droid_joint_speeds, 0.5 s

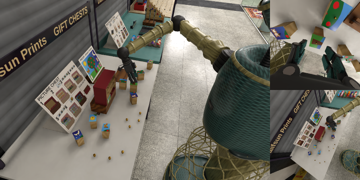R joints 103 70 61 106 103 91 36, 589 -464 127, -38 2 -93, -6 -100 0, 60. Torso joints 705. Base. Camera 621 648 987, -3 -75 -66, -100 -1 5

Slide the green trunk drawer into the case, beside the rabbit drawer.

[-0.02, -0.01, -0.02, -0.01, -0.02, -0.04, 0.01, 0.44, 0.000, 0.000, 0.000, 0.000]
